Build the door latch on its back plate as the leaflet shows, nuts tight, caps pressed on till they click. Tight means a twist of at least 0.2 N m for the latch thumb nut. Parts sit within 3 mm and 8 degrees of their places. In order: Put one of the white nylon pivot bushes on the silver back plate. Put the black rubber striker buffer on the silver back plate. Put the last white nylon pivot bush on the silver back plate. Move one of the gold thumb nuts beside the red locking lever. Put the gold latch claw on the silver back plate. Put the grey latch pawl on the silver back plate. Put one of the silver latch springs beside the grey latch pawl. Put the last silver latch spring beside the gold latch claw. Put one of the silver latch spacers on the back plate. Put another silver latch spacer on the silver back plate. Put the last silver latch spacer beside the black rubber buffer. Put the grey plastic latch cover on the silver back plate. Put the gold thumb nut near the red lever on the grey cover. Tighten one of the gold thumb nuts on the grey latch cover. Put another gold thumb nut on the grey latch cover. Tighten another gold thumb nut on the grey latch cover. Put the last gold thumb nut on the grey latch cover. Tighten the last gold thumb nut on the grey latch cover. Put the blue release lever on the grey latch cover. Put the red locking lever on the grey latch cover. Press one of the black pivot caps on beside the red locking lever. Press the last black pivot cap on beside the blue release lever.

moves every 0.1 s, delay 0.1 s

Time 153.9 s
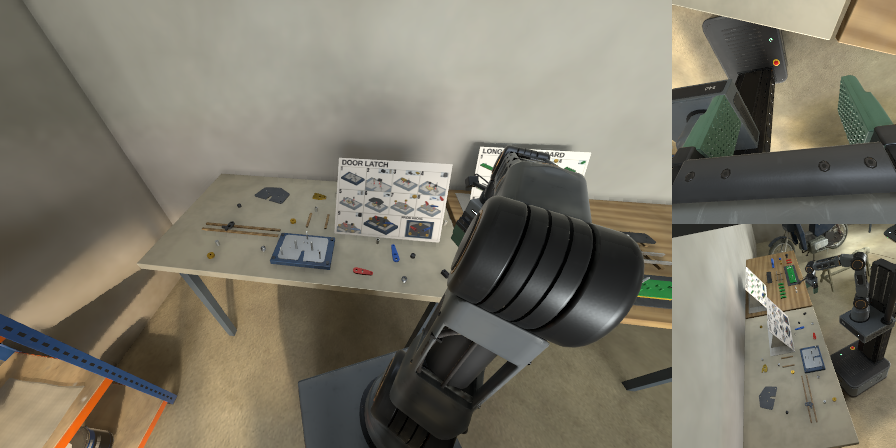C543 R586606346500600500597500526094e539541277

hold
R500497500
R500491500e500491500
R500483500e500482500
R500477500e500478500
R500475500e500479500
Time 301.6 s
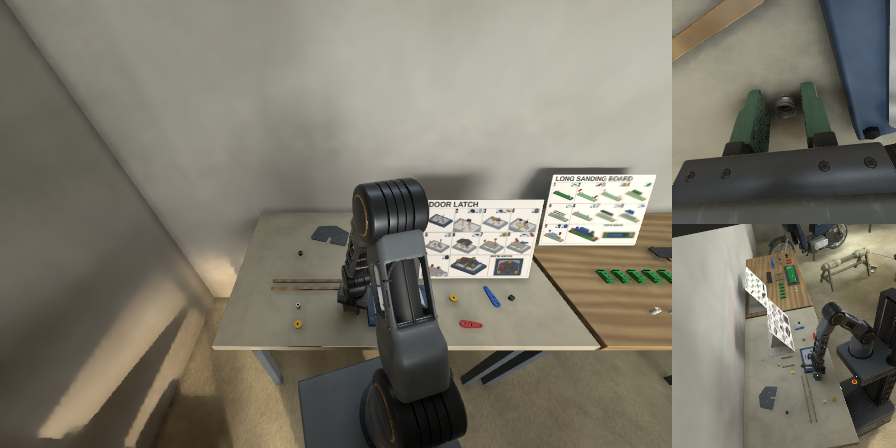C543 R513690342500600500596500472024e519559317

hold
hold
hold
hold
R500491500
R500480500
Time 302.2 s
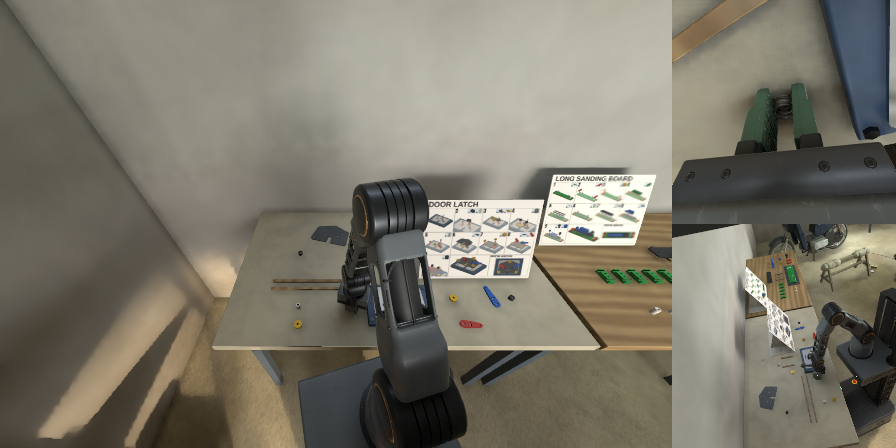C543 R513688342500600500596500472017e520558315

R501466499
R505458500
R518464500
R533476501
R544488502
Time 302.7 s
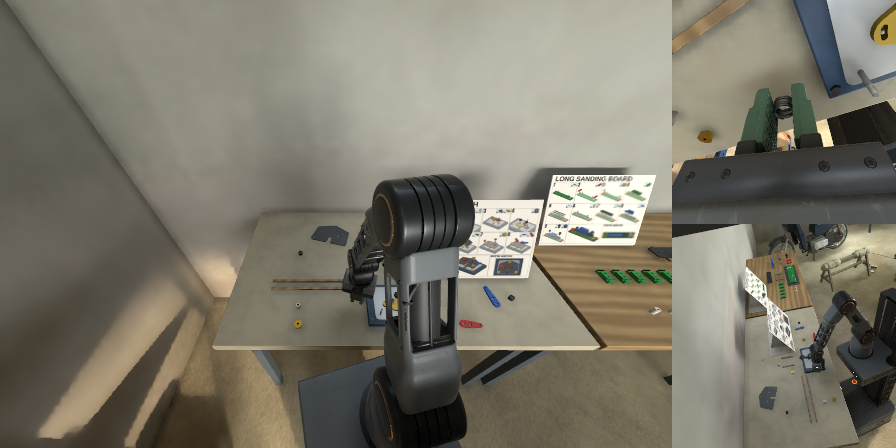C543 R521670342499600500596501472017e527547300

R549496501
R547499501
R541499502
R530501501500499499500
R519504501
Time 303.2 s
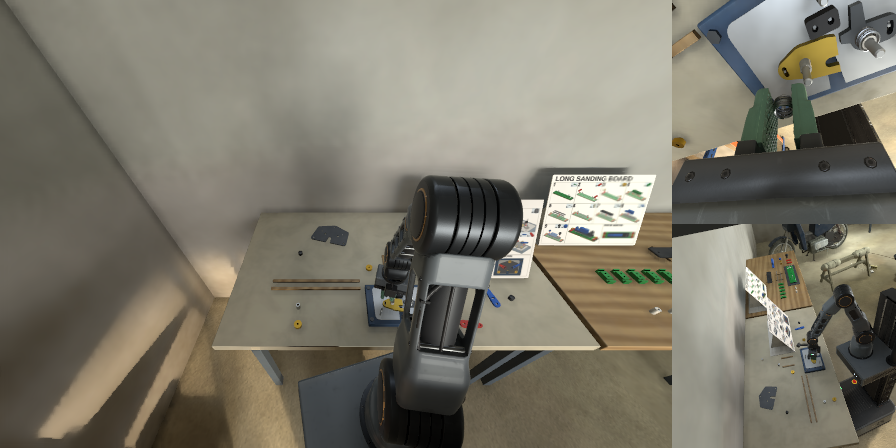C543 R543669343499600500596501473017e537547299

R510506501
R505506501
hold
hold
R500500500
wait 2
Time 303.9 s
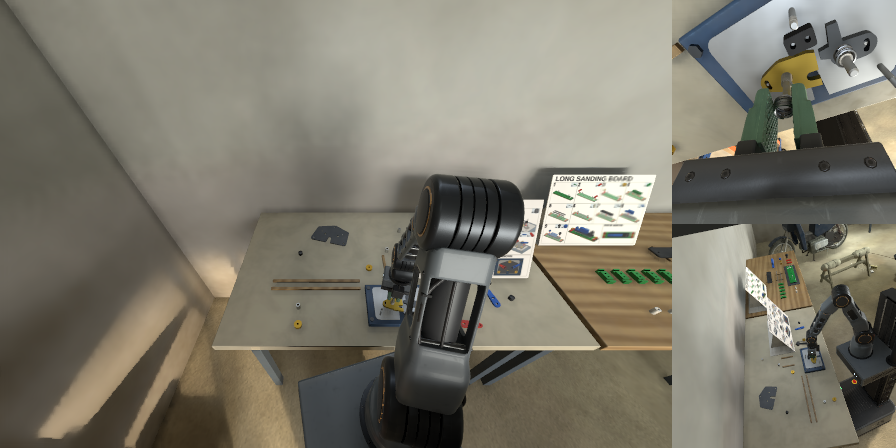C543 R546671343500600500596500473017e538548301

R501502499
R502503499
R502504499
R501505500
R500506500
R500506500
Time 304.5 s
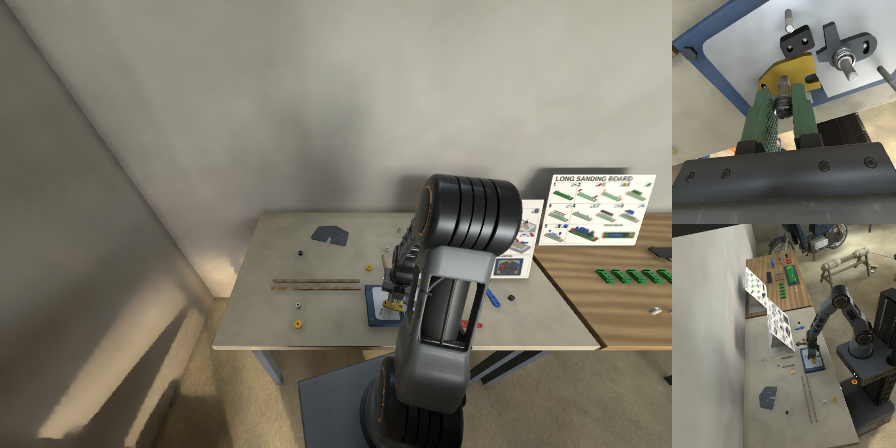C543 R547673343500600500596500473017e539549304

R500506500
R500506500
R500505500
R500505500
R500506500
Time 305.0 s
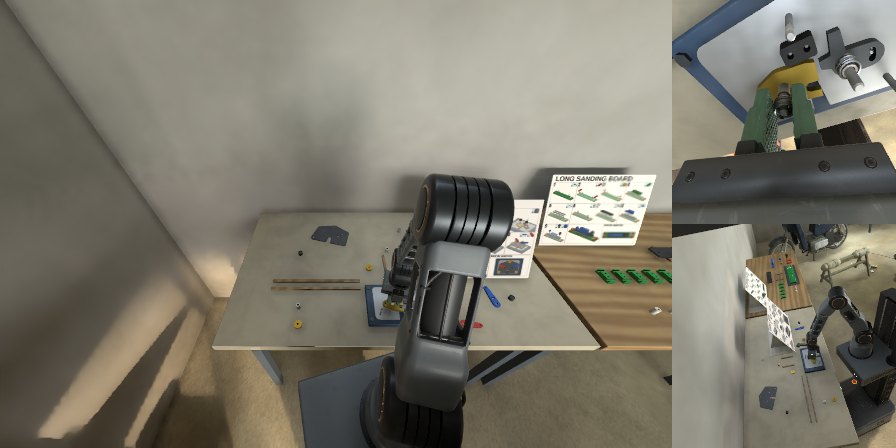C543 R547677343500600500596500473017e539551306

R500506501
R500506501
R500505500
R500500500
hold
